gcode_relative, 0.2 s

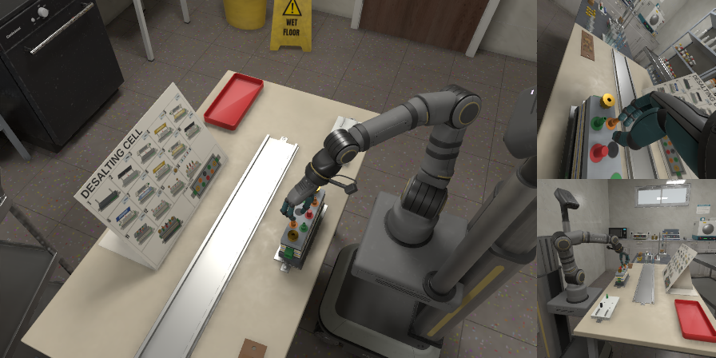R 349 214 133, 0 1 -100, 65 76 1, 18, tips 13 24 104, 20 55 105, 5 54 105. Base. Camera 189 754 1033, 24 -54 -80, -92 -40 0

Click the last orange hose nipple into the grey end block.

G91 G1 X2.0 Y7.9 Z4.1 A0.0 B0.0 C0.0 S19.0
M100 (index) 0.2 0.0 0.9
